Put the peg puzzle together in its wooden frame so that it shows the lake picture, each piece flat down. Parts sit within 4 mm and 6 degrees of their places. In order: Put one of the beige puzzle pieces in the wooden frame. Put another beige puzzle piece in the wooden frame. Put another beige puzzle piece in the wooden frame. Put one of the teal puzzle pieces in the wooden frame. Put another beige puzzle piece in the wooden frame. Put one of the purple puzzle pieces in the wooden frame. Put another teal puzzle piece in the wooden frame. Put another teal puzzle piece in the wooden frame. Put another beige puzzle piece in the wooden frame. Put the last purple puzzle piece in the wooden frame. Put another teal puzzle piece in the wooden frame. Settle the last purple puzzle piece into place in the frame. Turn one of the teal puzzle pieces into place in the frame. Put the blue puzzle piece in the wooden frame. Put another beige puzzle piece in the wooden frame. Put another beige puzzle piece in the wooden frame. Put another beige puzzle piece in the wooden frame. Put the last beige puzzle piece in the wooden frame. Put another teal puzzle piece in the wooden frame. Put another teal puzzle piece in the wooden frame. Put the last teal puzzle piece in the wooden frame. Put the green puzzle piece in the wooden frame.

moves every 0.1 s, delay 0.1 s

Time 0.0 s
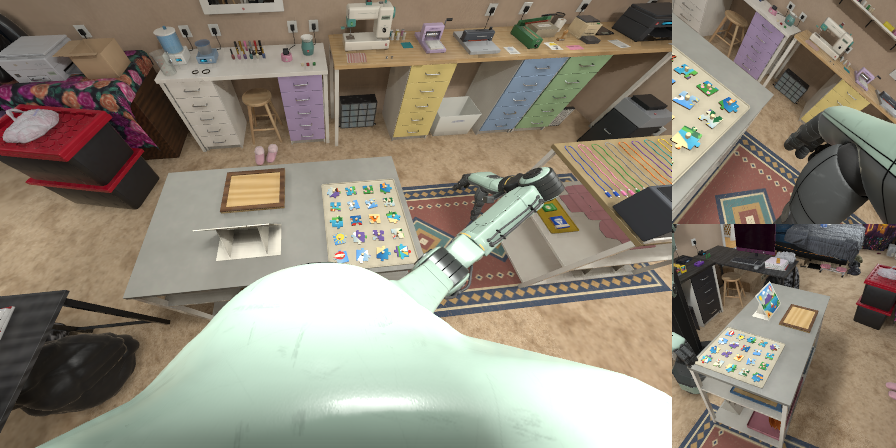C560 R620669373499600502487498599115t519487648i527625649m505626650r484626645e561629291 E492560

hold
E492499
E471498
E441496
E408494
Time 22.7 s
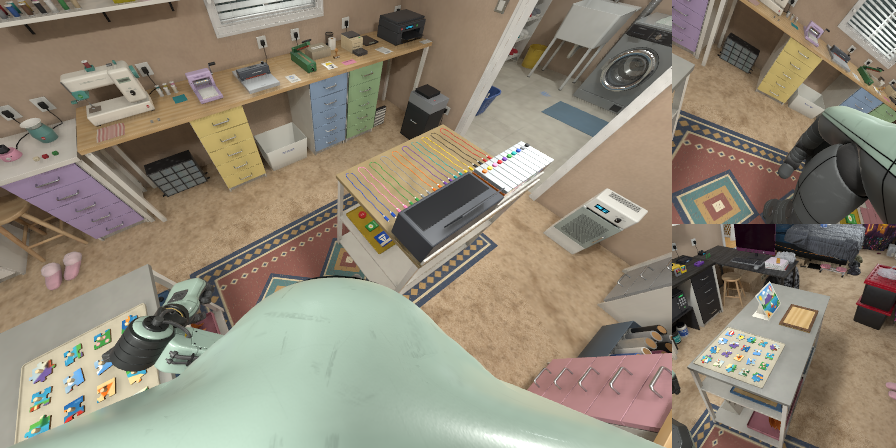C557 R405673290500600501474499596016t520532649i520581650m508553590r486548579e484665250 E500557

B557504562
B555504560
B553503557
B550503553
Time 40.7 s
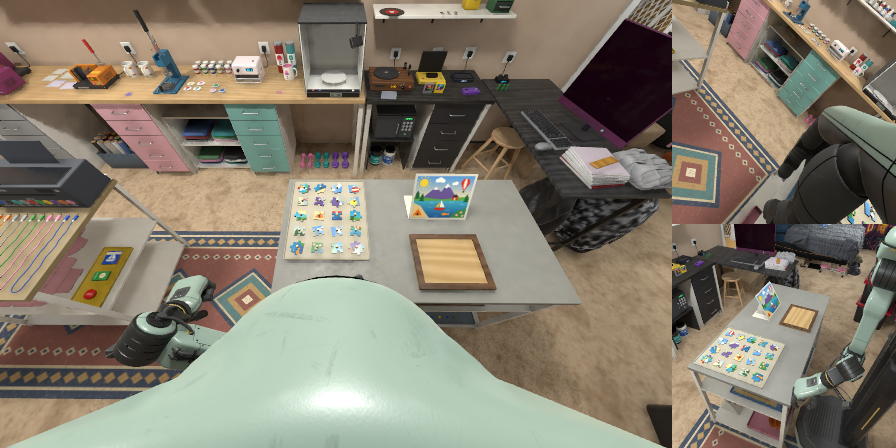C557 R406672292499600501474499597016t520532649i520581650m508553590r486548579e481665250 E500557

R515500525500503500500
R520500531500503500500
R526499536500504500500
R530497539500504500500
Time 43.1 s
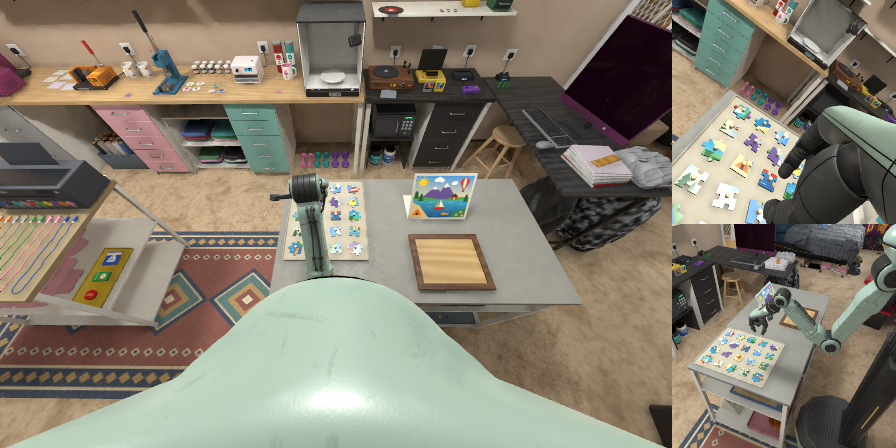C557 R483666376498600501511500599016t520532649i520581650m508553590r486548579e489660279 E500557

R518499518501503499500
R515499514501502499500
R512500510500502499500
R509501507
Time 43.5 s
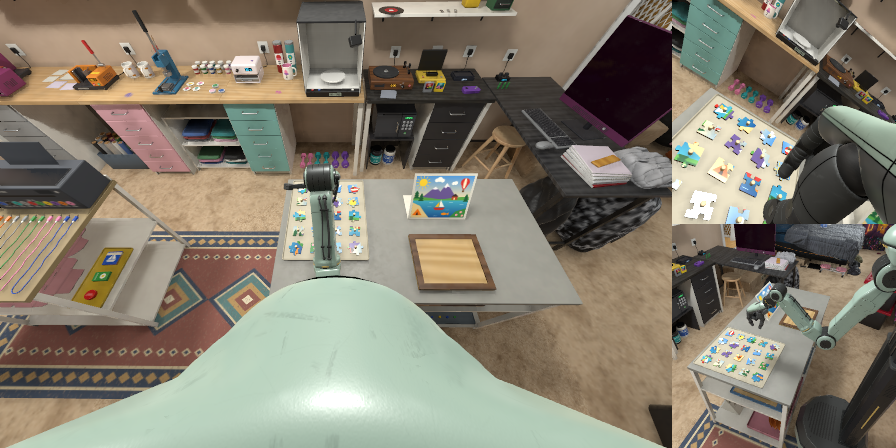C557 R492665383499600501515499599016t520532649i520581650m508553590r486548579e493658285 E500557

R504502504
hold
hold
hold
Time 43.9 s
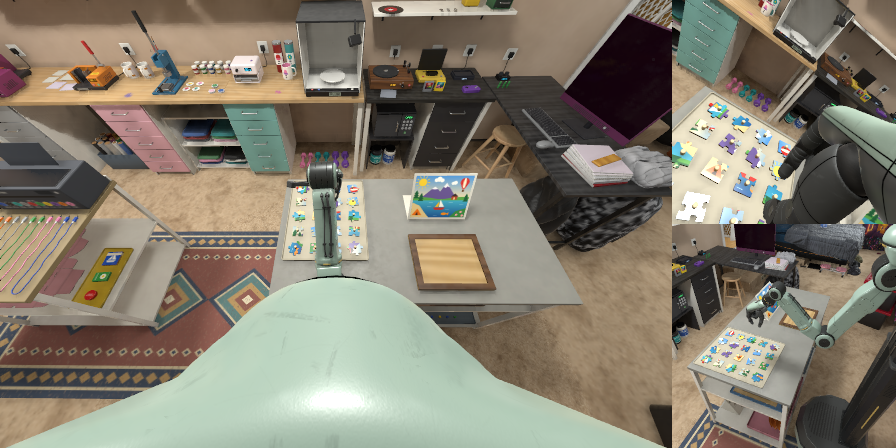C557 R492665384499600501515499599016t520532649i520581650m508553590r486548579e492658285 E500557

hold
hold
R499502501
R498503501
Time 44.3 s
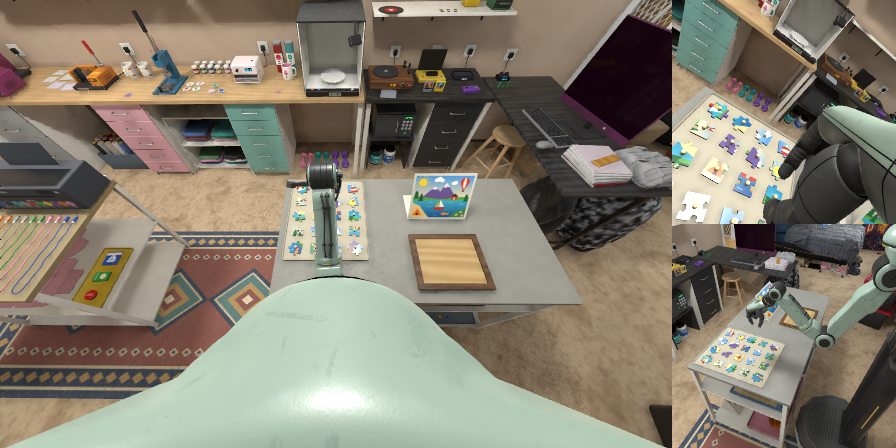C557 R492665384499600501515499599016t520532649i520581650m508553590r486548579e492658285 E500557

hold
hold
hold
hold
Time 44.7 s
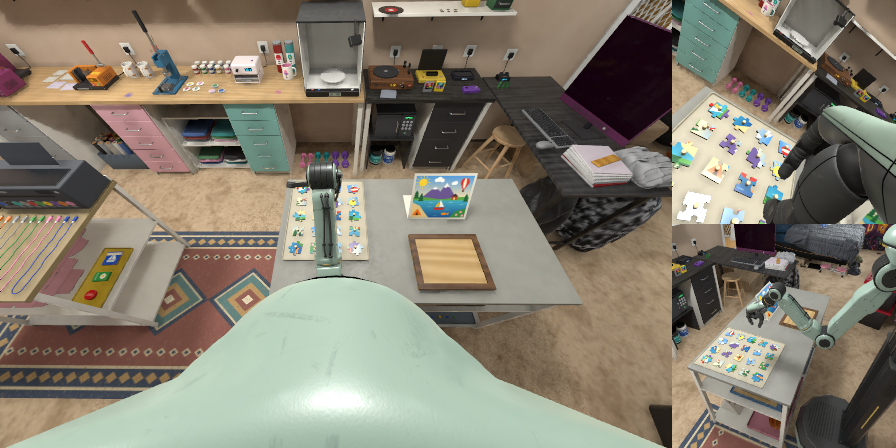C557 R492665384499600501515499599016t520532649i520581650m508553590r486548579e492658285 E500557

R499503501
R499507501e505506500
R498512500e505512500
R498518500e505518500
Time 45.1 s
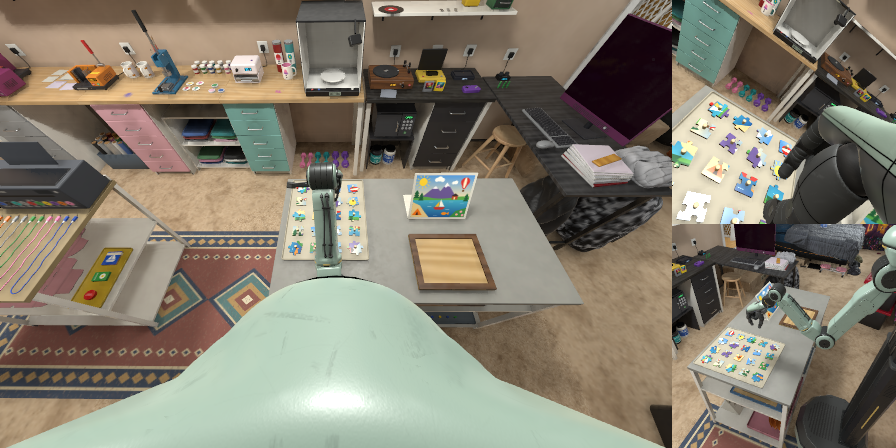C557 R492666384499600501515499599016t520532649i520581650m508553590r486548579e492658285 E500557

R499523501e505521499
R499528501e505523497
R499526500e505522497
R499522500e505521498
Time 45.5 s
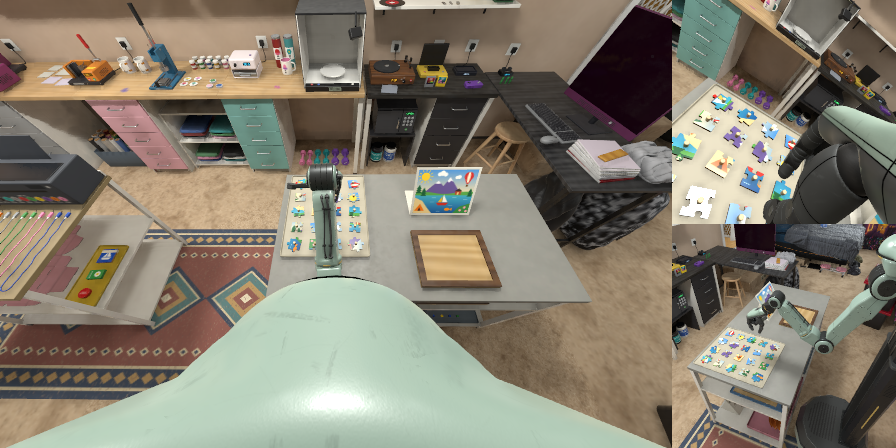C557 R492667384499600501515499599016t520532649i520581650m508553590r486548579e493658284 E500557

R499519501e505520500
R498520501e505520500
R498521501e505520500
R499521500e505520500
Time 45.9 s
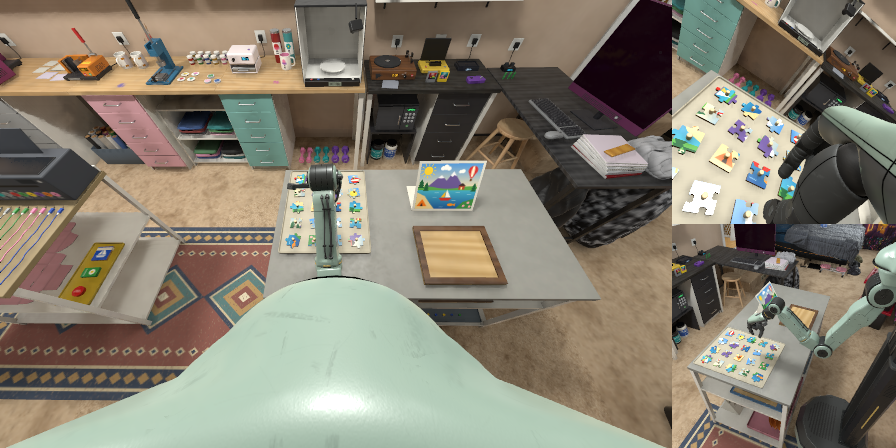C557 R492667384499600501515499599016t520532649i520581650m508553590r486548579e493658284 E500557

R499520500e505520500
R499521500e505520500
R499521500e505520500
R499520501e505520500
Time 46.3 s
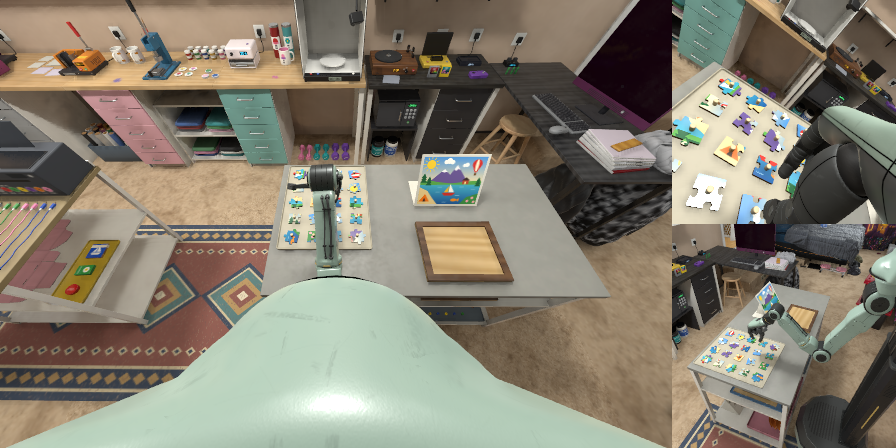C557 R493667384499600501515499599016t520532649i520581650m508553590r486548579e493658284 E500557

R499520501e504520500
R499521500e504520500
R499521500e504521499
R499519500e504520501
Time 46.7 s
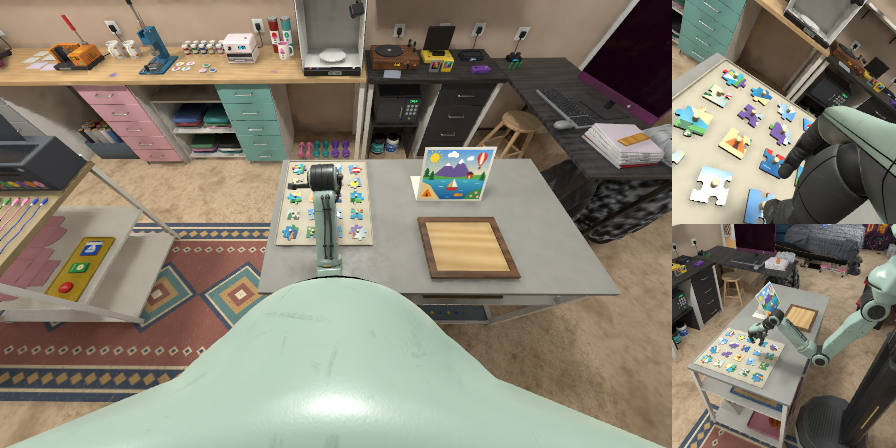C557 R493667384499600501515499599016t520532649i520581650m508553590r486548579e493658284 E500557

R498516501e504519503
R498510501e504513503
hold
hold
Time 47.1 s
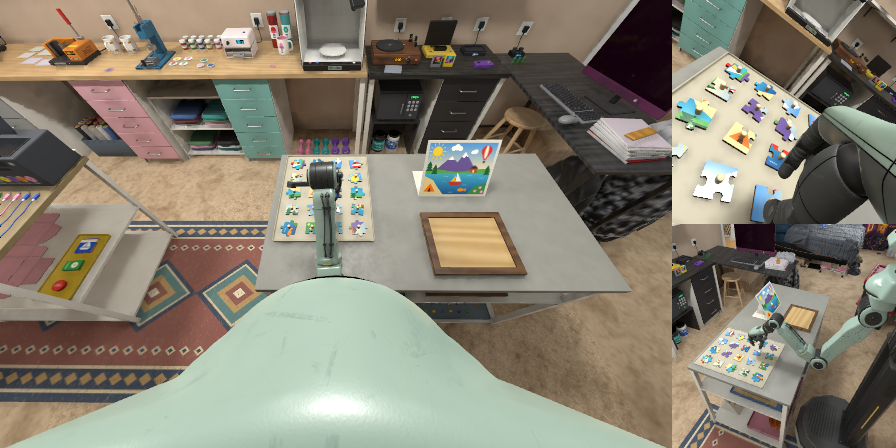C557 R493665384499600501515499599016t520532649i520581650m508553590r486548579e493658285 E500557

hold
hold
hold
R501502502500502500500
R503502505500503500500
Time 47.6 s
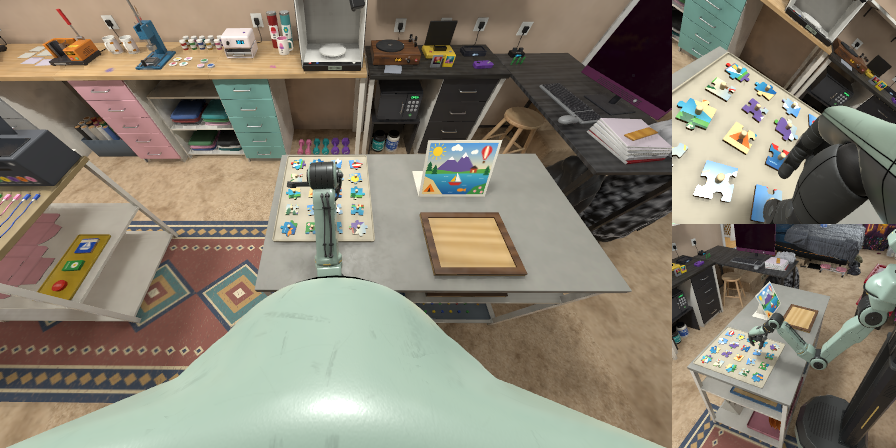C557 R493665384499600501516499599016t520532649i520581650m508553590r486548579e493658285 E500557

R505502510500505500500
R507503514500507500500
R510503520500510500500
R514504524501512500500
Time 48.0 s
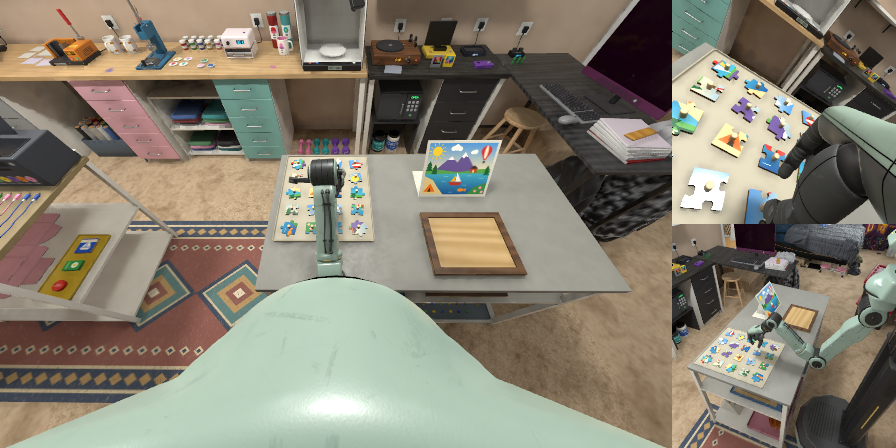C557 R496666389499600501525500597016t520532649i520581650m508553590r486548579e493656289 E500557

R516505527501513499500
R517507528500514499500
R518507530501514499500
R518508531501514499500
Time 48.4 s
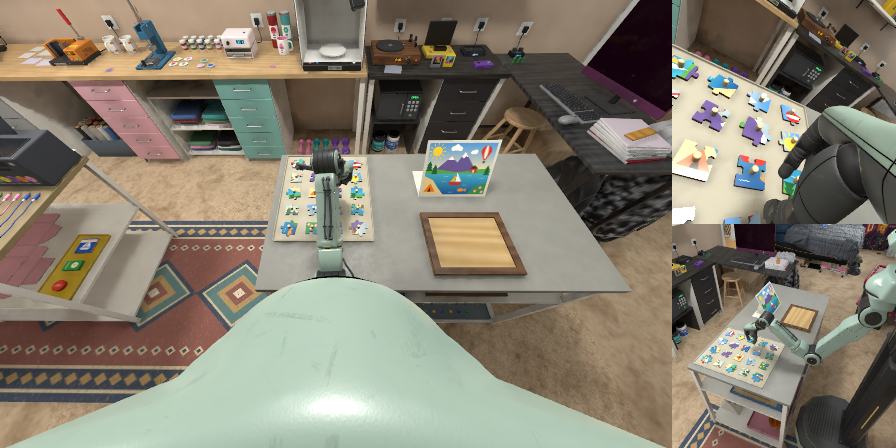C557 R504668400499600501544500590016t520532649i520581650m508553590r486548579e493651298 E500557

R518509531501515500500
R519510531501515500500
R519510532501515499500
R518510532501514499500
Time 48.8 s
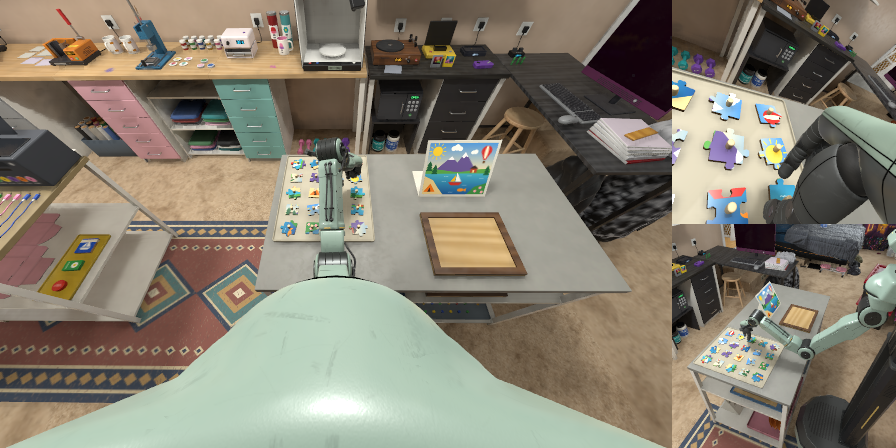C557 R512672413499600501563500578016t520532649i520581650m508553590r486548579e494643309 E500557

R517510530501513499500
R517510528501511499500
R514509524501509499500
R510508518501507499500
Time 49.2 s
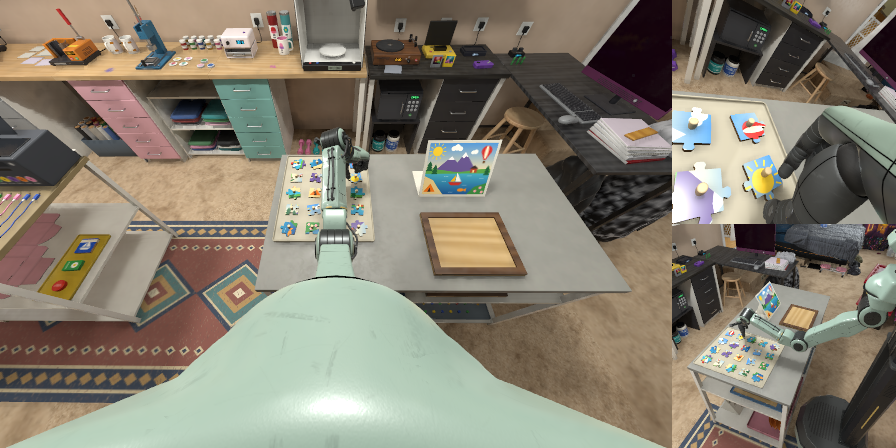C557 R520676426500600501576499565016t520532649i520581650m508553590r486548579e496632320 E500557

R506506512501504500500
R503504508501502500500
R501502504
hold
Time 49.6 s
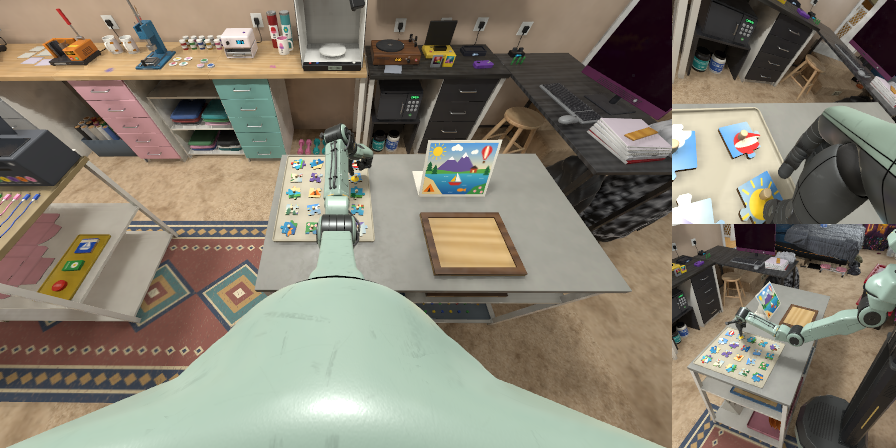C557 R523678430500600501580499560016t520532649i520581650m508553590r486548579e496628324 E500557

hold
hold
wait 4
R498502500
R498504500
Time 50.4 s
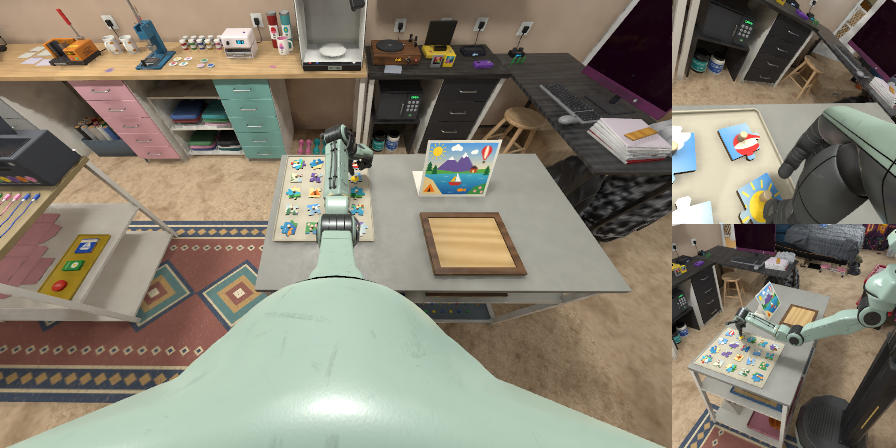C557 R523678430501600502580498560016t520532649i520581650m508553590r486548579e496628324 E500557

R498507500
R498507500
R498507500
R499507500
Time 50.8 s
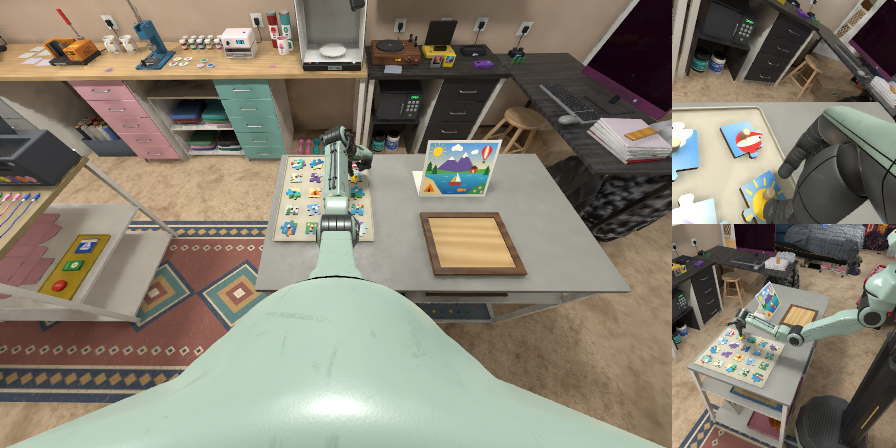C557 R523680430501600502580498560016t520532649i520581650m508553590r486548579e496629323 E500557

R499507500
R499506500
R499506500
R499505500
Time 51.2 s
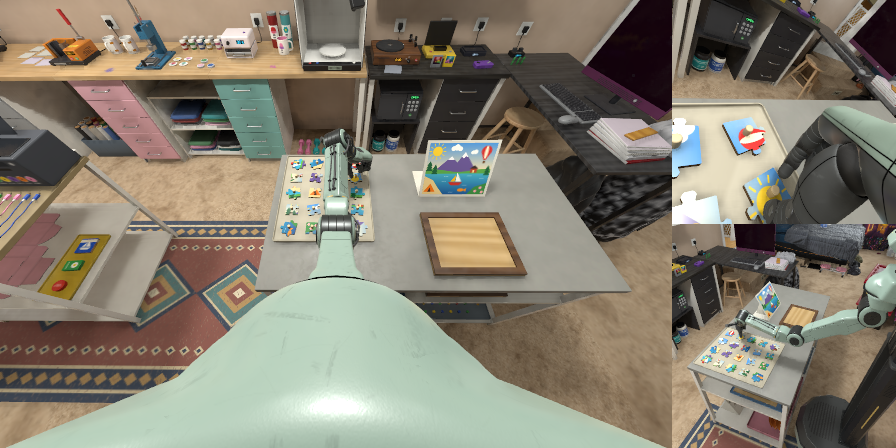C557 R523682430501600502580499560016t520532649i520581650m508553590r486548579e496629323 E500557

hold
R499502500
R499503500
hold
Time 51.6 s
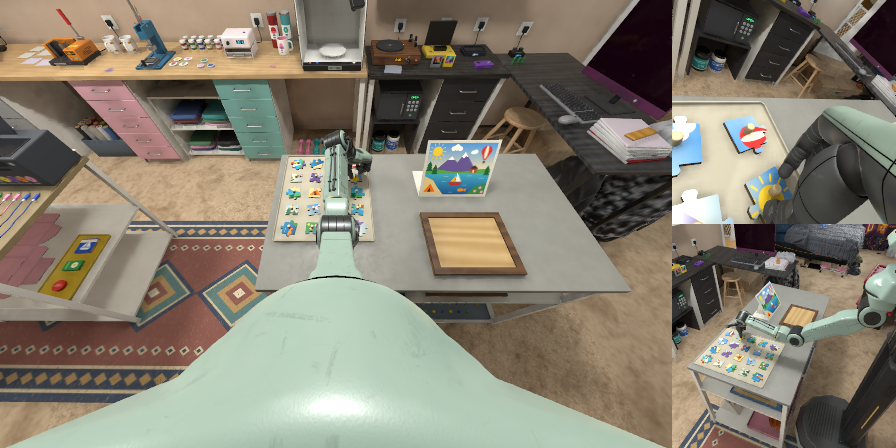C557 R523683430501600502580498560016t520532649i520581650m508553590r486548579e496629323 E500557

R500502500
R500502500
hold
R499502500
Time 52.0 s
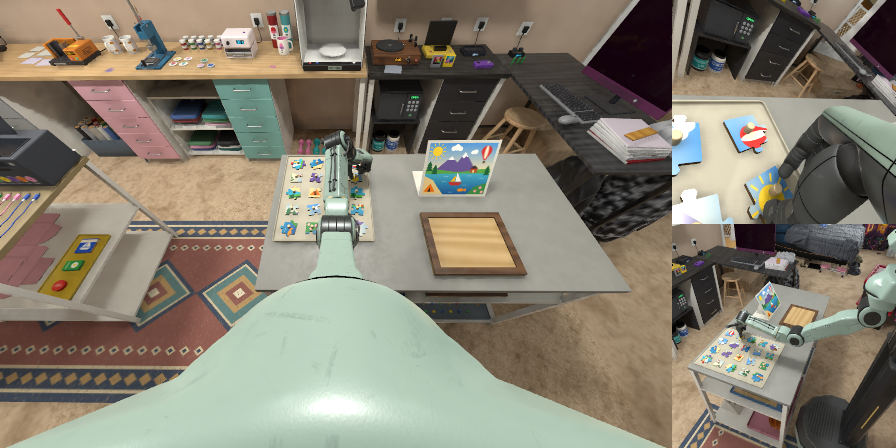C557 R523684430501600502580498560016t520532649i520581650m508553590r486548579e496629323 E500557

R499502500
R499503500
hold
R499502500
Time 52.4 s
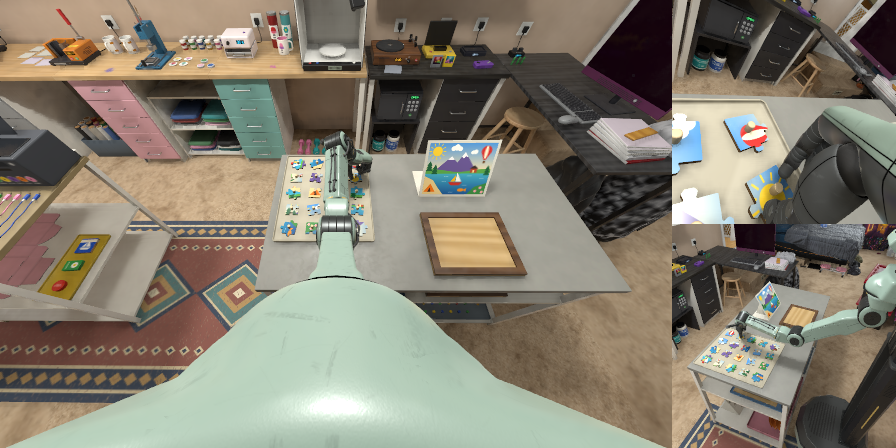C557 R523684430501600502580499560016t520532649i520581650m508553590r486548579e496629323 E500557

R499502501
R499503501
hold
R499502500
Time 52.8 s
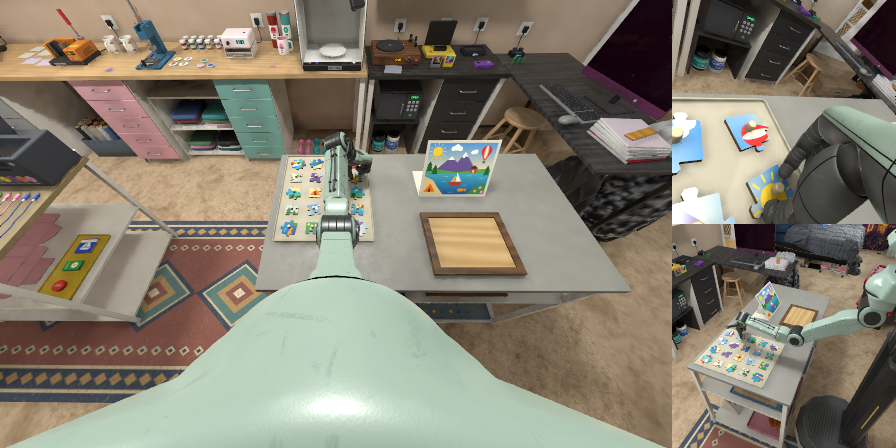C557 R523685430501600502580498560016t520532649i520581650m508553590r486548579e496629323 E500557

R499502500
R499503500
hold
R499501500
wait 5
Rt500501500i500499500
R499500500t500504500i501496500
Rt500505500i501495500
R499500500t500505500i501495500
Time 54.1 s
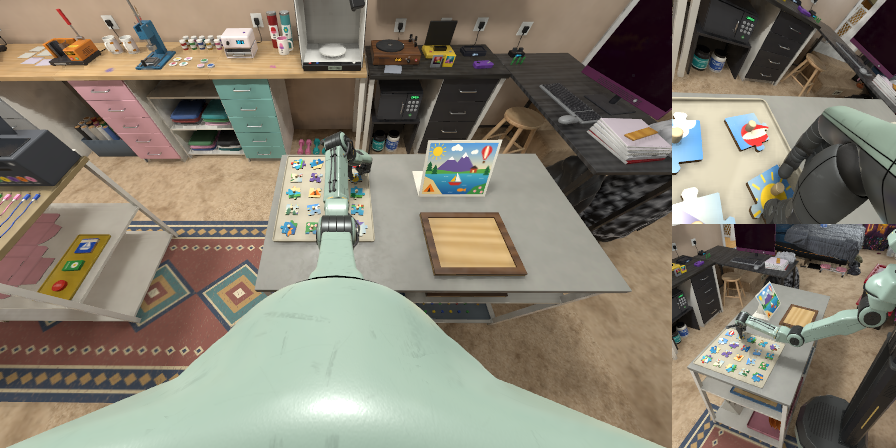C557 R523684430501600502580498560013t520534649i521579650m508553590r486548579e496629323 E500557

Rt500504500i500495500
Rt500504500i500495500
Rt499504500i500495500
Rt500504500i501495500
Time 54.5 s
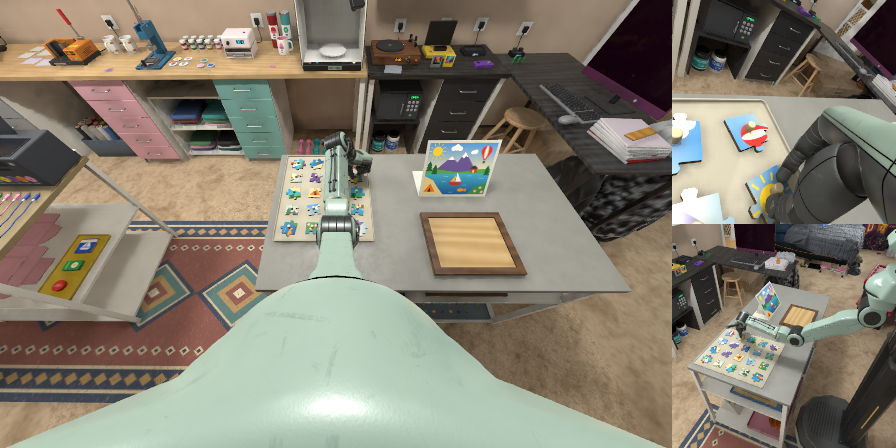C557 R523684430501600502580498560004t520539649i521572650m508553590r486548579e496629323 E500557

Rt500504500i501495500
Rt500505500i501494500
Rt500504499i500495499m500500499
R499501500t501508497i501491496m500500496r500500497
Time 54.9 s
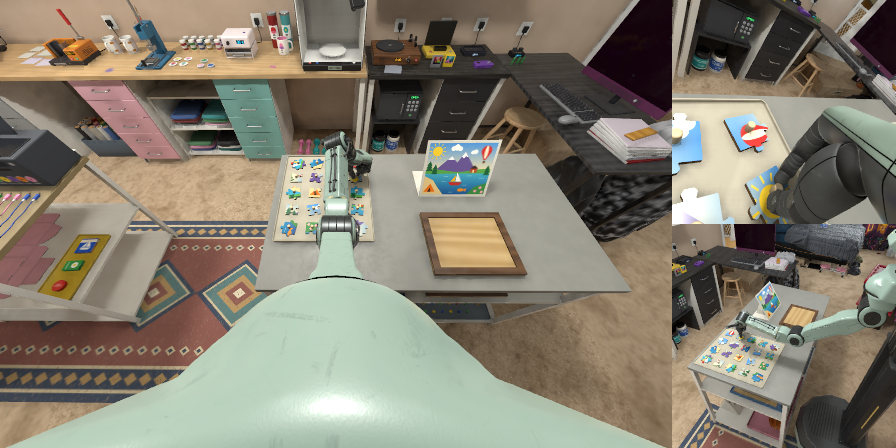C557 R523684430501600502580498560000t519542649i522569651m508553590r486548579e496629323 E500557

R499498500t501513495i502487494
R499493501i502489495m500500496r500500496
R499486501499500499500t502513496i502488496m500500496r500500497
R500481500m500500496r500500497
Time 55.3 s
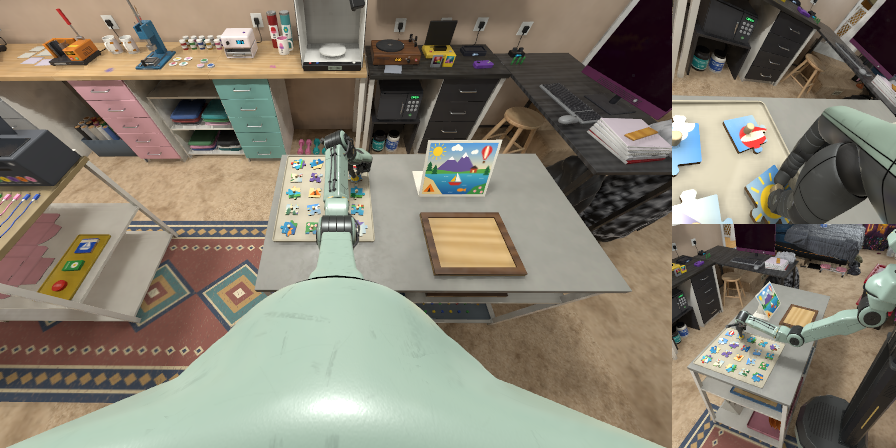C557 R523682430501600501580499560000t519543648i522568650m508553585r486549576e496628324 E500557

R501483495500495500500i502487496m500500496r500501497
R504488488500489500500m500500496r500501497
R509492478500486500500
R514493470500486500500m500500497r500501497
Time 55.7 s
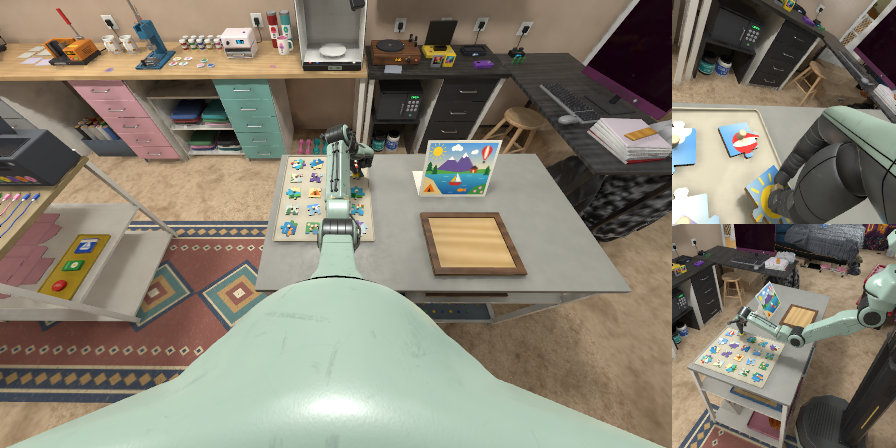C557 R525674427501600501573498569000t519543648i522568650m508553580r486549572e499635318 E500557

R516496465499485500500m500500497r500501497
R518497464499485500500
R518500466499485500500m500501498r500501498
R518501470499485501500
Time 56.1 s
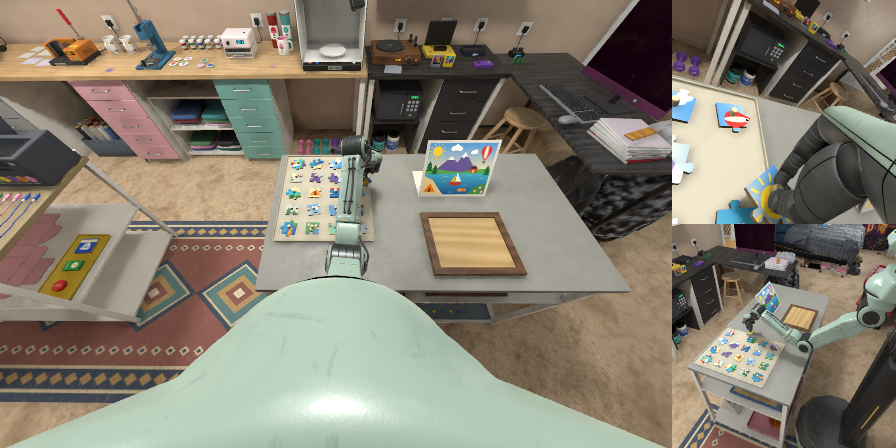C557 R532672413502600502555498583000t519543648i522568650m508553577r486551569e504646304 E500557

R519502472499485501500
R520502472499485500500
R521502471499485500500
R522501471500485501500
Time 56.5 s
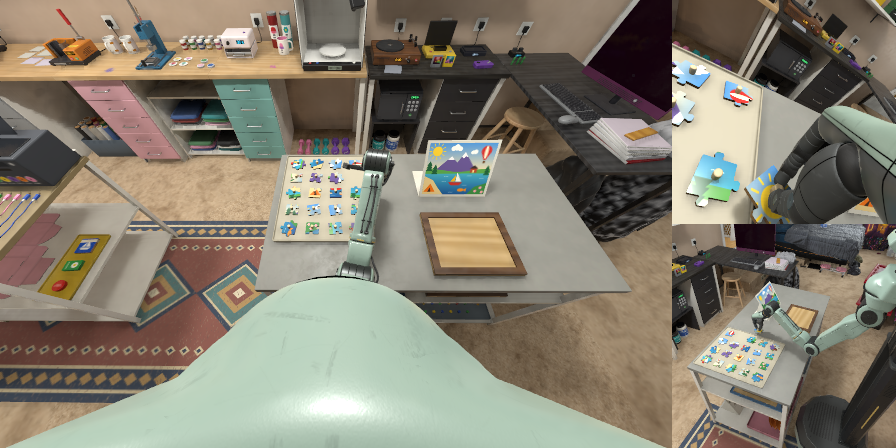C557 R541672400501600502535498594000t519543648i522568650m508554576r486551568e510652295 E500557

R523501473500485501500
R524501473499485500500
R526501475499485500500
R527502477499485500500
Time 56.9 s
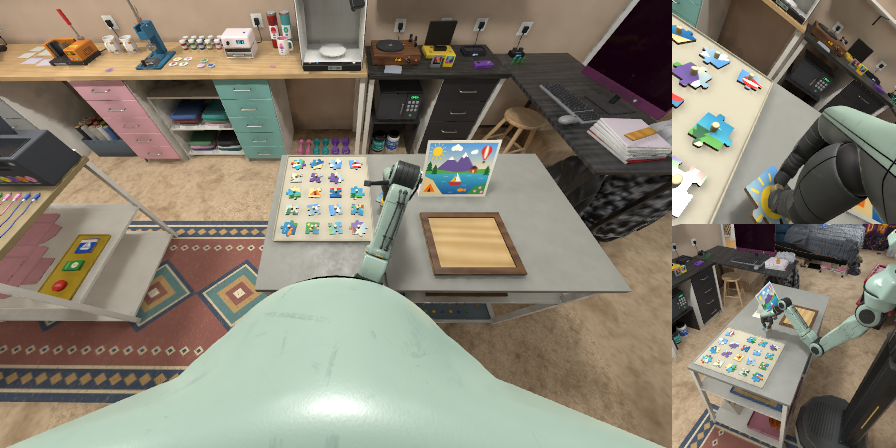C557 R552672389501600502512498599000t519543648i522568650m508554576r486551568e517654288 E500557

R528501480499485500500
R529500483499485501500
R531501485499485501500
R534502486500485500500
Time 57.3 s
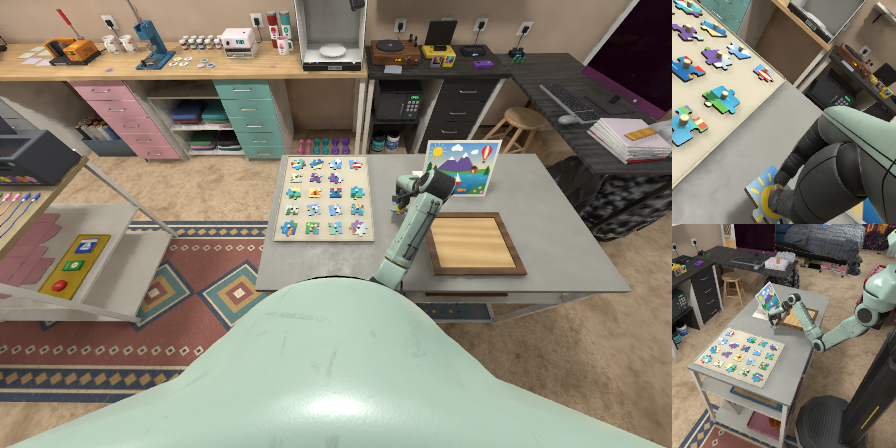C557 R564672381500600502488498599000t519543648i522568650m508554576r486551568e527651287 E500557

R536503486500485500500
R538503487499486500500
R537504489499487500500
R534504491500487500500
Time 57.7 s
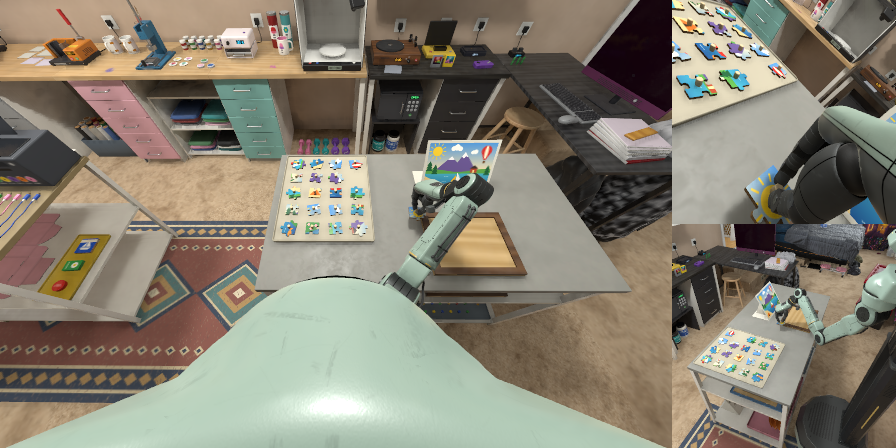C557 R580673376499600501466499594000t519543648i522568650m508554576r486551568e539645289 E500557

R529503494500489500500t504513496i502488496
R522503496500492500500
R515502497500495499500
R508501498500497499500
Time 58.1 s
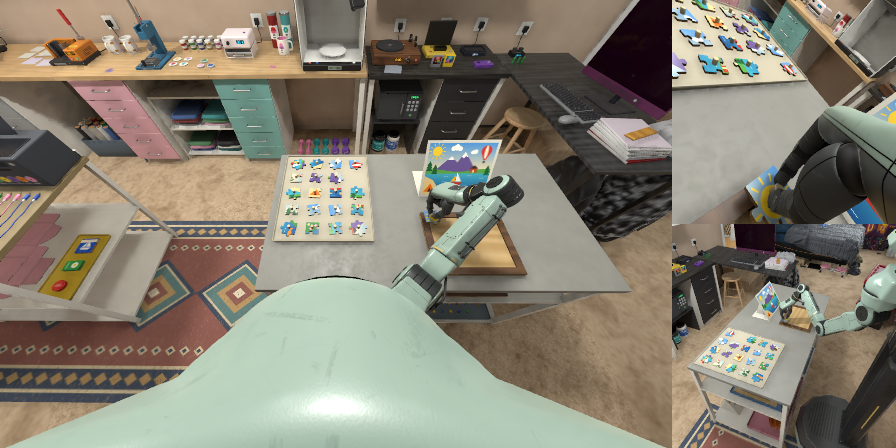C557 R592675373498600501452498588000t520543648i522568650m508554576r486551568e547639291 E500557

R503500499
hold
hold
hold
hold
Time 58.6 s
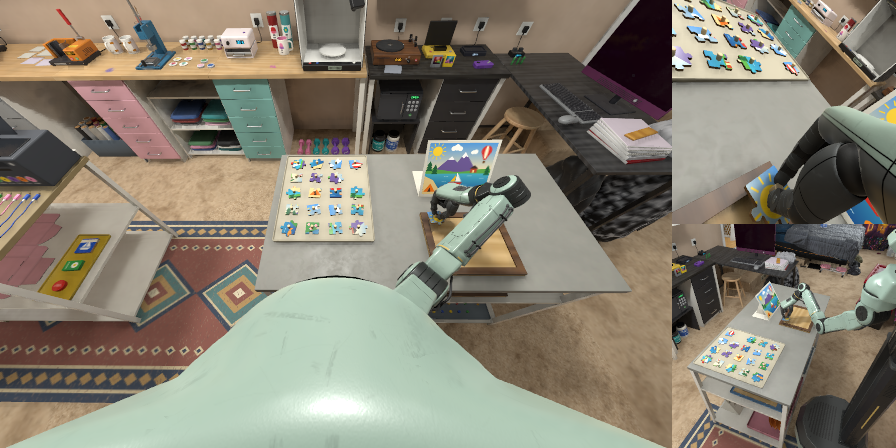C557 R594674373499600501451498587000t520543648i522568650m508554576r486551568e548638291 E500557

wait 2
R499501500
R499503499500501500500
R501504499500502500500
R502506500501502501500
R503508500501503501500
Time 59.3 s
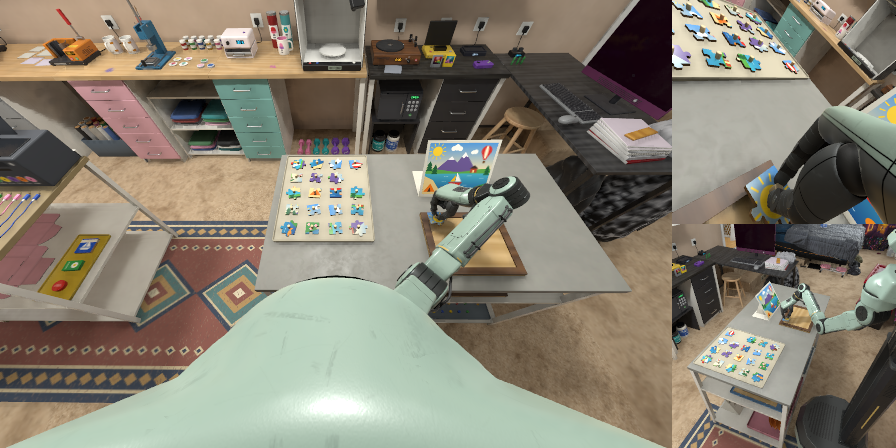C557 R595676373499600502453498588000t520543648i522568650m508554576r486551568e548638291 E500557

R503510499501504501500
R502509499501503501500
R501506499501502501500
R501504500501502500500
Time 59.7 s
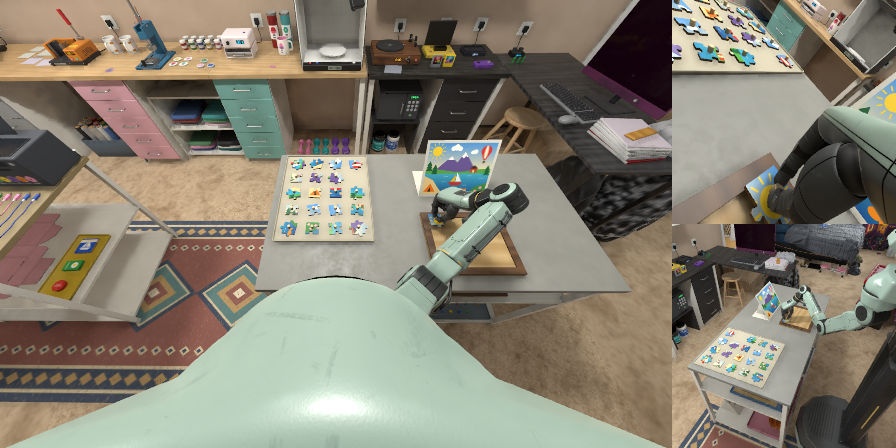C557 R596679373497600503457496590000t520543648i522568650m508554576r486551568e548639289 E500557

R500503500
hold
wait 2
R500501499
R501503498
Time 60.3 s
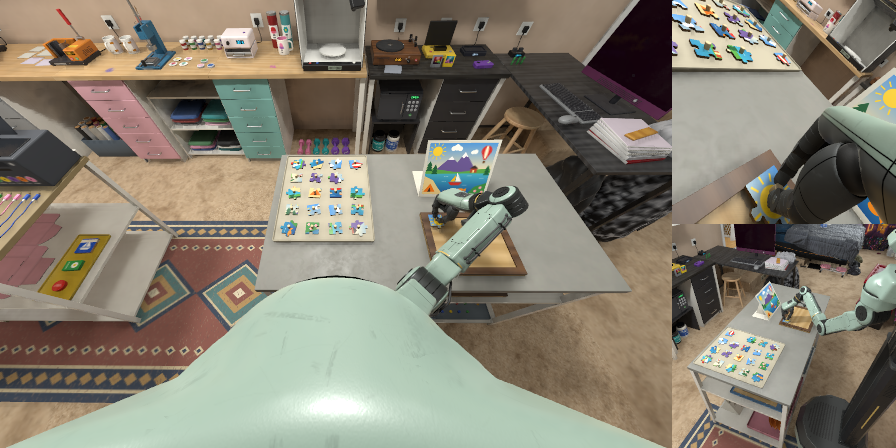C557 R597680373497600504458495591000t520543648i522568650m508554576r486551568e548640289 E500557

R501504497500501500500
R499505498
R499505499
R499500500
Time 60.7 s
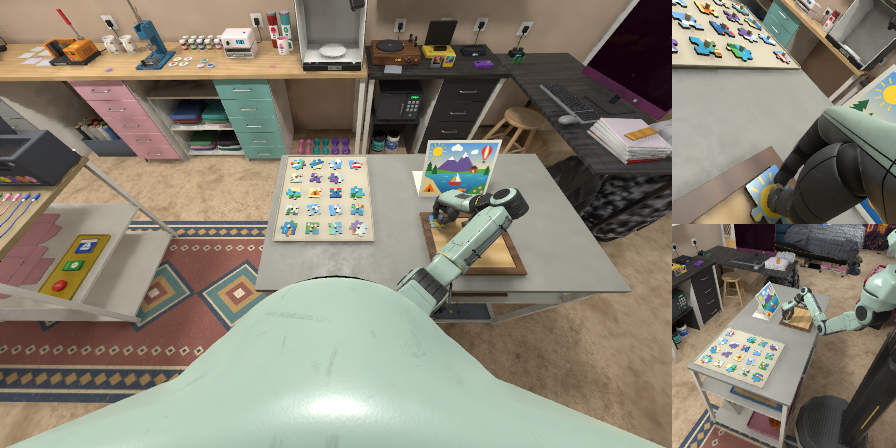C557 R598681372497600504459495591000t520543648i522568650m508554576r486551568e548640288 E500557

hold
hold
hold
R498501500
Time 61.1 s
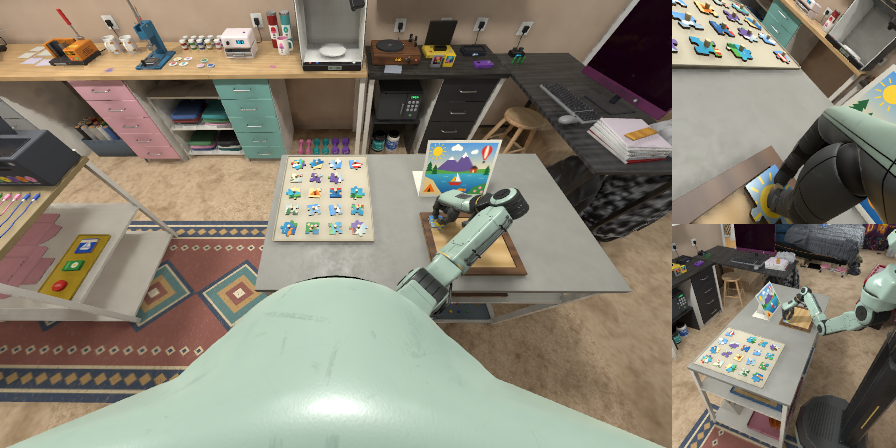C557 R598681372497600504459495591000t520543648i522568650m508554576r486551568e548640288 E500557

hold
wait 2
R498500499500499500500
R498499497
R498500496
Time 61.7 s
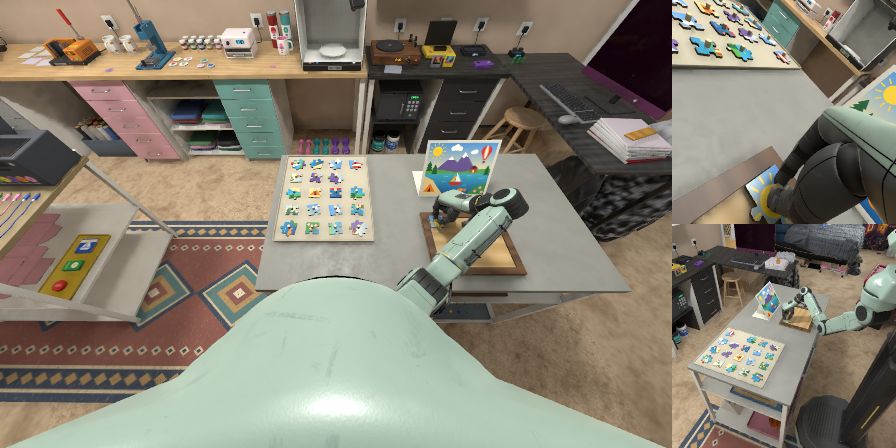C557 R597681372497600504458495591000t520543648i522568650m508554576r486551568e548640288 E500557

R498501496
hold
hold
R498501500
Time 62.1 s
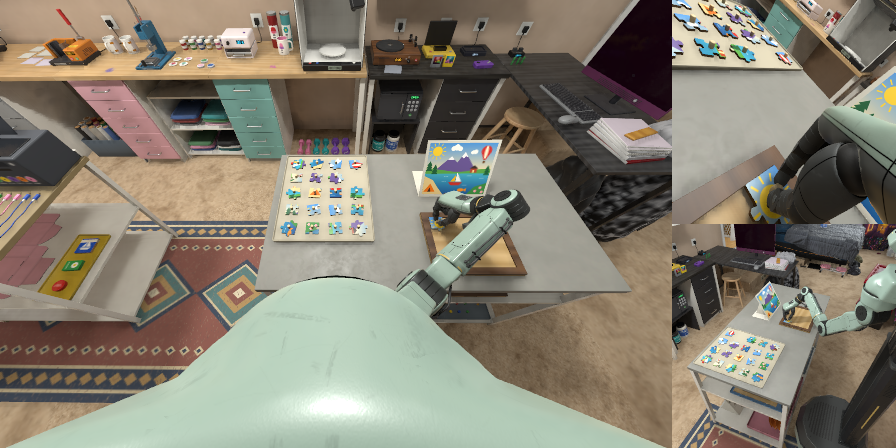C557 R597681370497600504458495591000t520543648i522568650m508554576r486551568e548641287 E500557

R498502500
Rt501513496
R499502500
R499502500
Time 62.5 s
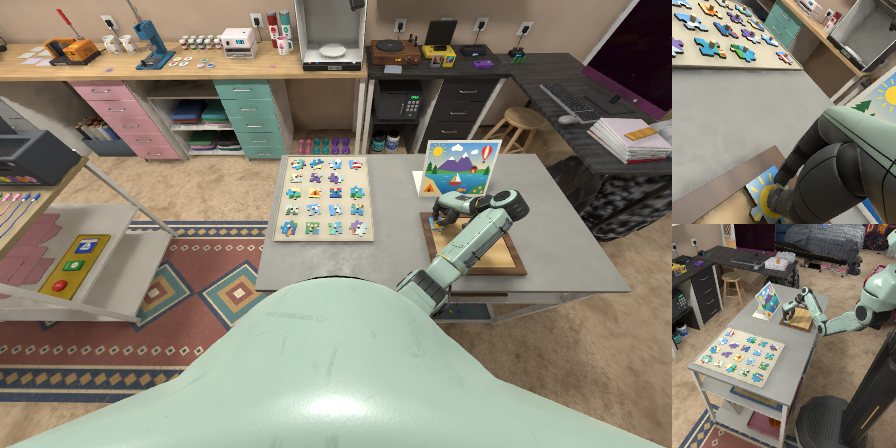C557 R597681370497600504458495591000t520543648i522568650m508554576r486551568e548641287 E500557

hold
R499502500
hold
hold
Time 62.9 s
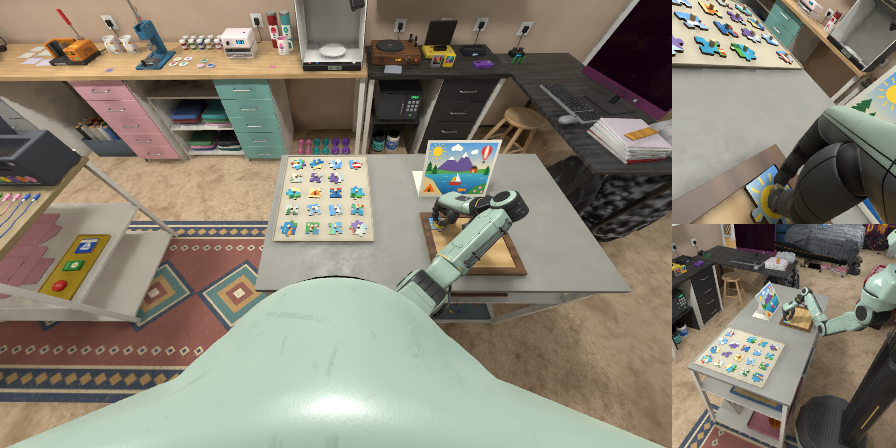C557 R597682370497600504458495591000t519543648i522568650m508554576r486551568e548641287 E500557

R498501500
R498502500
hold
R498502500
hold
R499500500
hold
R498501500
hold
Rt503512497
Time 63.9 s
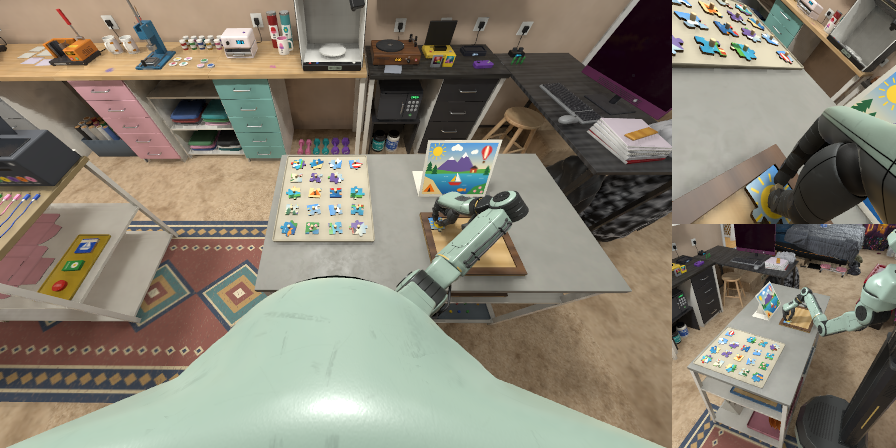C557 R597682370497600504458495591000t519543648i522568650m508554576r486551568e547641287 E500557

hold
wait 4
R498501500500501500500
R498501501
R499501501500501500500
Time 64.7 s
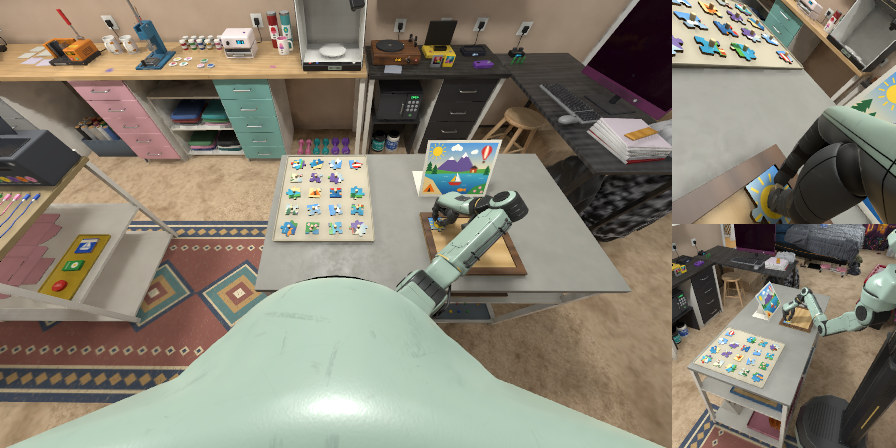C557 R597682370496600504459495591000t519543649i522568650m508554576r486551568e547641287 E500557

R499501501
R498501501500501500500
hold
hold
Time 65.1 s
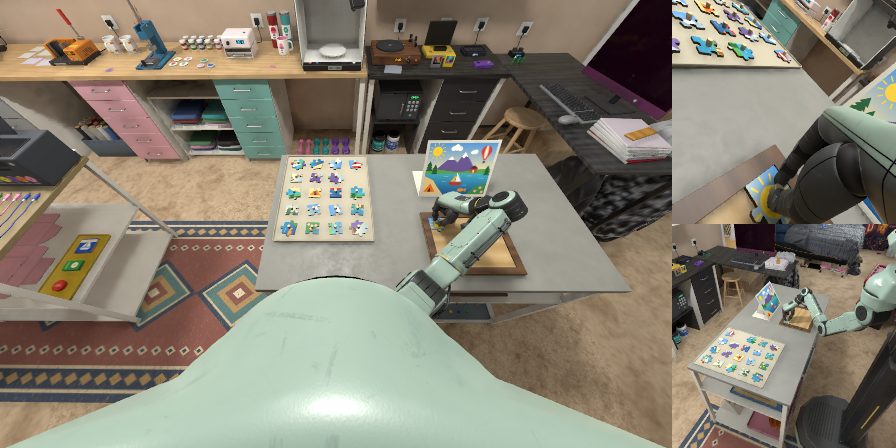C557 R597682371496600504460495592000t520543649i522568650m508554576r486551568e547641287 E500557

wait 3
Rt502509497i501491497
Rt500503499i500497499
Rt500499500i500501500
hold
Rt500499500i500501500
Ri500501500
Rt501497500i500504500
Rt501493500i499508500m500500502r500499504
Rm500501505r500499506
